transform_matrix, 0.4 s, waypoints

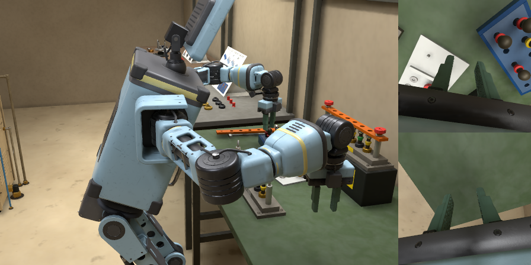R 435 -487 181, 0 1 -100, 100 -6 0, 38. L 510 250 132, 0 0 -100, 80 60 0, 35. Base. Camera -1 -1346 731, 12 93 -36, 99 -13 0
right matrix: 0.057 0.998 0.002 0.435 0.998 -0.057 0.007 -0.487 0.007 0.001 -1.000 0.181; gripper: 0.038
left matrix: -0.596 0.803 -0.001 0.510 0.803 0.596 0.000 0.250 0.001 0.000 -1.000 0.132; gripper: 0.035
base: 0.000 0.000 0.000

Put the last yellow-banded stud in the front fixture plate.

right matrix: 0.057 0.998 0.002 0.435 0.998 -0.057 0.008 -0.487 0.008 0.001 -1.000 0.181
left matrix: -0.777 0.629 -0.001 0.585 0.629 0.777 0.007 0.362 0.005 0.004 -1.000 0.129
